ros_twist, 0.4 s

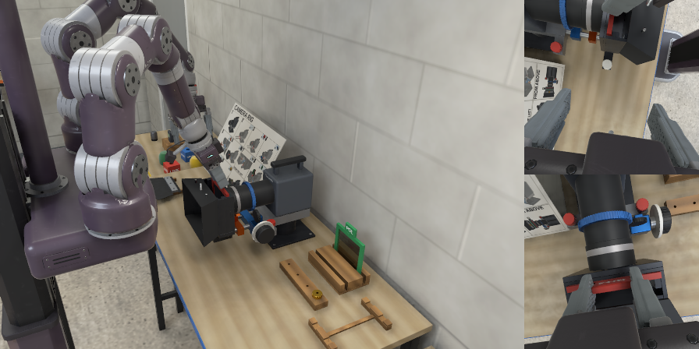R 367 90 241, 38 0 -92, 0 -100 0, 43. L 351 257 305, -1 -34 -94, -100 2 0, 94. Base. Camera -12 -923 823, 40 79 -47, 89 -45 1

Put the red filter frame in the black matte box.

right_twist: {linear: {x: 0.000, y: 0.002, z: -0.011}, angular: {x: 0.00, y: 0.00, z: 0.00}}
right_gripper: {position: 0.030}
left_twist: {linear: {x: 0.000, y: 0.000, z: 0.000}, angular: {x: 0.00, y: 0.00, z: 0.00}}
left_gripper: {position: 0.094}
cmd_vel: {linear: {x: 0.000, y: 0.000}, angular: {z: 0.000}}
